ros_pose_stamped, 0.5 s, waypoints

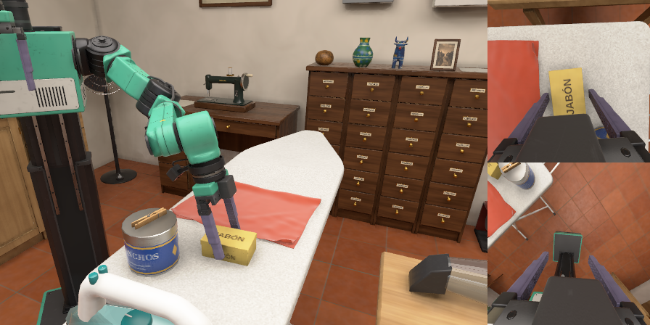R 331 6 1199, 0 0 -100, 0 -100 0, 80. L 606 382 911, 16 18 -97, 75 -66 0, 80. Camera 1132 210 1309, -86 34 -38, 37 93 0
right_pose: {position: {x: 0.3306, y: 0.0064, z: 1.1991}, orientation: {x: 1.000, y: 0.000, z: -0.001, w: 0.000}}
right_gripper: {position: 0.0800}
left_pose: {position: {x: 0.6063, y: 0.3822, z: 0.9114}, orientation: {x: -0.904, y: -0.410, z: -0.109, w: 0.051}}
left_gripper: {position: 0.0795}

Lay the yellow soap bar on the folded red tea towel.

right_pose: {position: {x: 0.3300, y: 0.0065, z: 1.1993}, orientation: {x: 1.000, y: 0.000, z: -0.001, w: 0.000}}
left_pose: {position: {x: 0.6064, y: 0.3833, z: 0.9018}, orientation: {x: -0.904, y: -0.410, z: -0.110, w: 0.051}}
left_gripper: {position: 0.0395}
